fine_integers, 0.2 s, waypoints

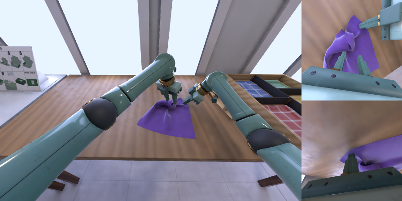R 684 -214 17, 21 43 -87, -95 29 -9, 0. L 623 -109 86, 7 -27 -96, -68 -72 15, 36. Base. Head 0 42. Camera 218 0 449, 74 0 -67, 0 -100 0
68356,-21441,1677,-16142,21297,3081,0,62334,-10895,8649,27083,-10443,2357,3570,0,0,0,3,7325

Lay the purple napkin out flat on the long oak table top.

68385,-21551,1403,-16167,21336,3037,0,63285,-9913,8578,26370,-12610,2726,3570,-5,-11,-1,22,7326
